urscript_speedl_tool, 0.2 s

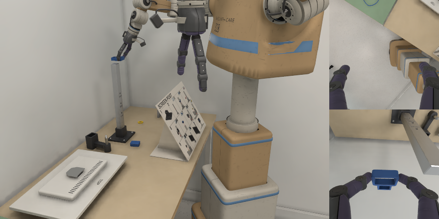R -236 263 1473, -47 87 16, -31 0 -95, 44, tips 0 -29 146, 0 32 146. L 55 157 612, 0 100 0, -25 0 97, 126, tips 0 75 146, 0 -74 147. Base. Camera 1447, -1 36 93, 100 3 0

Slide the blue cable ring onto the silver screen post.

speedl(in_tool([-0.017, 0.111, -0.057, 0.02, 0.00, 0.03]), a=5) # right
rq_move(196) # right
set_thumb([0.000, 0.000, 0.000]) # right
set_index([0.000, 0.000, 0.000]) # right
speedl(in_tool([0.000, 0.000, 0.000, 0.00, 0.00, 0.00]), a=5) # left
rq_move(0) # left
set_thumb([0.000, 0.000, 0.000]) # left
set_index([0.000, 0.000, 0.000]) # left
set_base([0.000, 0.000, 0.00])
